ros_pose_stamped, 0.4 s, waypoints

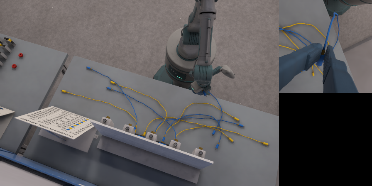R 326 246 211, -17 12 -98, -89 40 21, 9. Base. Camera 898 319 1437, -27 -26 -93, -60 80 -5
pose: {position: {x: 0.3257, y: 0.2459, z: 0.2113}, orientation: {x: 0.538, y: -0.836, z: -0.099, w: 0.039}}
gripper: {position: 0.0088}
base: {forward: 0.0000, left: 0.0000, turn_left: 0.000}

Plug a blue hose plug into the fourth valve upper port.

pose: {position: {x: 0.4606, y: 0.1759, z: 0.1756}, orientation: {x: 0.370, y: -0.925, z: -0.090, w: 0.010}}
gripper: {position: 0.0003}
base: {forward: 0.0001, left: 0.0000, turn_left: 0.000}
